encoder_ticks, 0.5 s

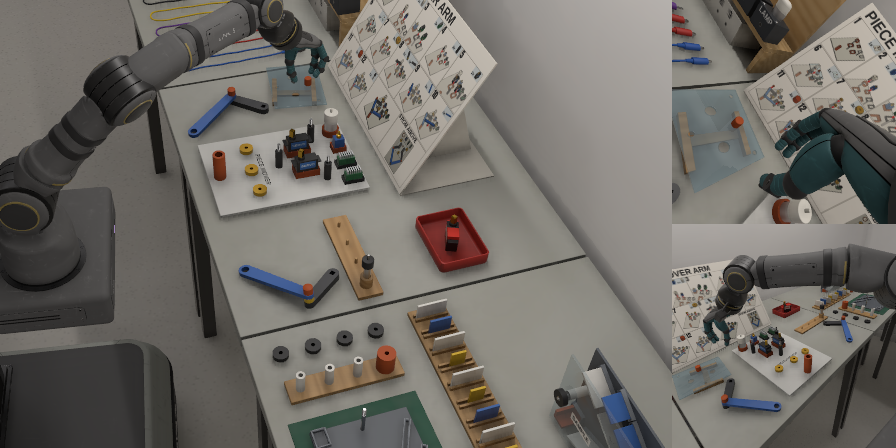R joints 6 38 54 70 -42 51 20, 564 272 99, 0 0 -100, 88 47 0, 31, tips 13 17 104, 17 61 106, 4 61 105. Torso joints 347. Camera 353 -1159 1134, 14 69 -71, 99 -16 4
2120,2485,2664,2843,1571,2625,2273,31,13,17,104,17,61,106,4,61,105,347

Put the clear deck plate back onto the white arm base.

1834,2603,2482,2615,1435,2746,2585,32,13,17,105,17,61,106,4,61,105,347
